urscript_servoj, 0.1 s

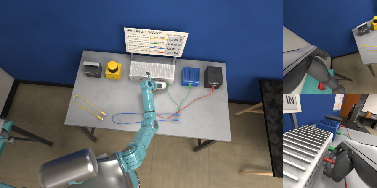R joints 37 38 -1 59 -12 -81 117, 504 -672 32, 42 -28 -86, -54 -84 0, 4, tips 18 33 106, 19 59 109, 7 45 62. L joints 125 48 -59 110 94 -115 61, 391 227 488, 0 0 -100, -100 0 0, 96, tips 15 12 123, 21 -106 124, 4 -106 125. Torso joints 340. Base. Camera -62 -236 1434, 36 -17 -92, -42 -91 1
servoj([0.6499, 0.6572, -0.0158, 1.0349, -0.2126, -1.4078, 2.0442]) # right
rq_move(245) # right
set_thumb([0.018, 0.033, 0.106]) # right
set_index([0.019, 0.059, 0.109]) # right
set_middle([0.007, 0.045, 0.062]) # right
servoj([2.1816, 0.8388, -1.0363, 1.9143, 1.6339, -2.0088, 1.0644]) # left
rq_move(0) # left
set_thumb([0.015, 0.012, 0.123]) # left
set_index([0.021, -0.106, 0.124]) # left
set_middle([0.004, -0.106, 0.125]) # left
set_torso([0.340])
set_base([0.000, 0.000, 0.0000])

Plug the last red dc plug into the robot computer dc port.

servoj([0.5773, 0.6815, 0.0205, 1.1763, -0.1801, -1.4657, 2.0115]) # right
rq_move(232) # right
set_thumb([0.018, 0.029, 0.106]) # right
set_index([0.018, 0.064, 0.108]) # right
set_middle([0.007, 0.044, 0.066]) # right
servoj([2.1822, 0.8385, -1.0361, 1.9146, 1.6344, -2.0093, 1.0652]) # left
set_base([0.000, 0.000, 0.0001])
